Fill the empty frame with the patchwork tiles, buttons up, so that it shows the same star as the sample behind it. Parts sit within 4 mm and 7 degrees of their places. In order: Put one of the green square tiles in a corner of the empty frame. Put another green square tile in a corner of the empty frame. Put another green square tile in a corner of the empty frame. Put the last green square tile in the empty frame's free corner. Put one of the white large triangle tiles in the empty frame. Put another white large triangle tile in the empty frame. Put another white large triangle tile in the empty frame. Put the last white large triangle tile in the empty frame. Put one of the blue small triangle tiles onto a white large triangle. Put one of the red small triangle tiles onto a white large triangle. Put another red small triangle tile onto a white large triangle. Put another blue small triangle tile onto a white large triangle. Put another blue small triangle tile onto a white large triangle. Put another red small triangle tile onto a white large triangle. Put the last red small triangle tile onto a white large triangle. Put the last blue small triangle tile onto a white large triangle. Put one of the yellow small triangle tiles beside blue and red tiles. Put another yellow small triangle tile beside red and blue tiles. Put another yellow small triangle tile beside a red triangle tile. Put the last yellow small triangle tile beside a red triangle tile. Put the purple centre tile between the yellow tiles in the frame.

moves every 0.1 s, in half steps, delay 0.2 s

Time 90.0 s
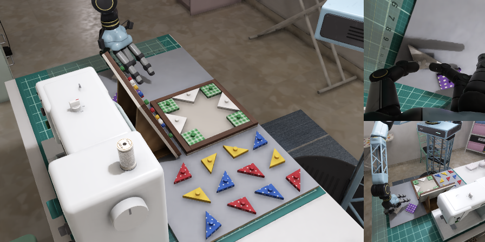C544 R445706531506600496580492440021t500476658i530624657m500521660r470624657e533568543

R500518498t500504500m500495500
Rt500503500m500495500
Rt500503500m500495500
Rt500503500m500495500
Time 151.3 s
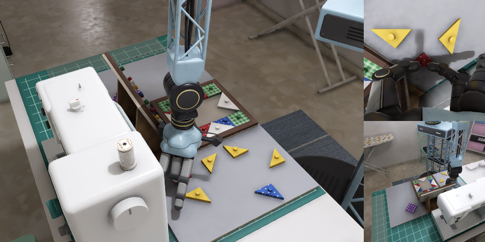C544 R502709414498600493469492405011t500481658i530624657m500515660r470625656e523527433

Rt500504500m500495500
R500510500t500504500m500499500
Rt500501499i500499501m500498499r500498502
Rt500501498i500494505m500496497r500493506
Ri500493506
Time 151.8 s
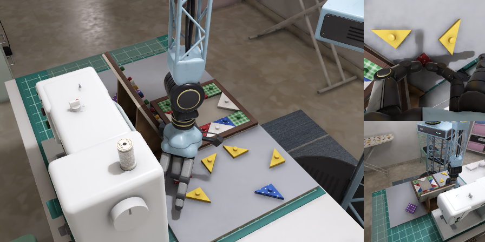C544 R503708414498600493469492405006t500483659i530624657m500512661r470625657e523527433

R500510500t500502499i500492506m500495498r500492506
R500506502i500492506r500492506
R500500502i500492506m500496499r500492506
R500494502r500493505
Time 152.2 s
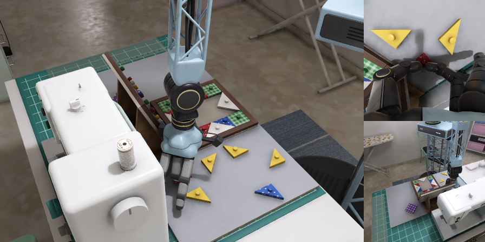C544 R503708414498600493469492405006t500482658i530616664m500511660r470616664e523527433

R509484502500506500500i500495504r500495503
R525474501500514500500
R552470505500528500500
R581476515500540500500
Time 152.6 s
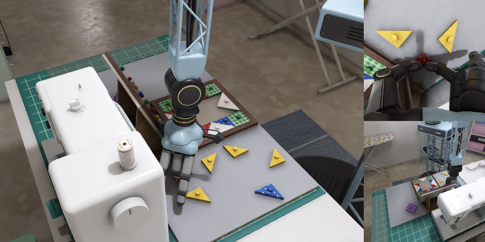C544 R504704415497600493465492407005t500483658i530610669m500511660r470609669e525522433

R595486533500550500500i500501499m500496498
R597498549500558500500e499482531
R591506568500562500500
R585510588500562498500i500499501r500499501
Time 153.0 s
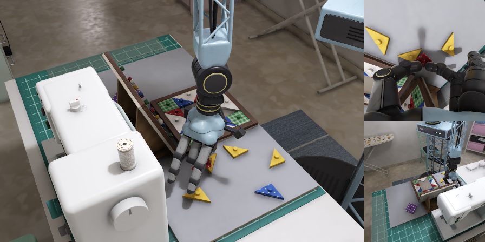C544 R521698420494600494437492423005t500483658i530609669m500511660r470608669e528516435

R574510603500560498500
R557508610500560498500e475512610
R542508616500560500500i500500499e483508600
R529508623500562500500e490504594
